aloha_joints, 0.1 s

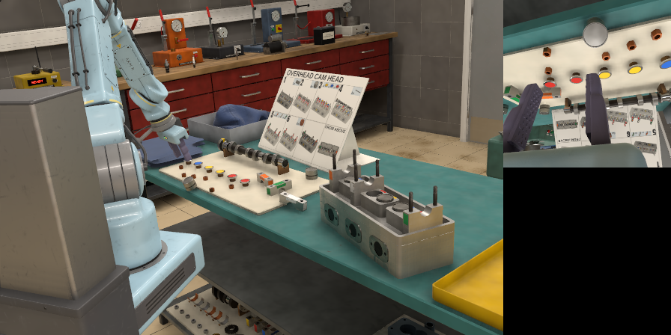R joints -39 34 -22 116 -13 24 52, 527 140 124, 27 -16 -95, 51 86 0, 47. Torso joints 505. Base. Camera -688 -627 535, 87 39 -32, 38 -92 -9
[-0.689, 0.587, -0.391, 2.030, -0.221, 0.426, 0.912, 0.65, 0.505, 0.000, 0.000, 0.000]

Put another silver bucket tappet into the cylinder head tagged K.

[-0.753, 0.687, -0.432, 1.988, -0.207, 0.347, 0.994, 0.65, 0.505, 0.000, 0.000, 0.000]
